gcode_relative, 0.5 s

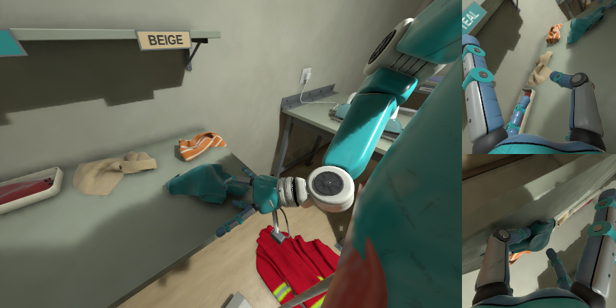R 307 -231 814, 80 38 -47, 42 21 88, 40, tips 0 -27 123, 97 0 108, 0 26 123, -95 0 110. L 453 186 970, 47 -83 -31, -87 -49 0, 50, tips 0 32 123, 96 0 108, 0 -31 124, -96 0 109. Base. Head -45 38. Camera 137 -61 1134, 56 -56 -62, -71 -71 0

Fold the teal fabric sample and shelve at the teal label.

T1 G91 G1 X16.8 Y6.3 Z0.0 A0.0 B0.0 C0.0 S39.8
T2 G91 G1 X0.0 Y0.0 Z0.0 A0.0 B0.0 C0.0 S49.9
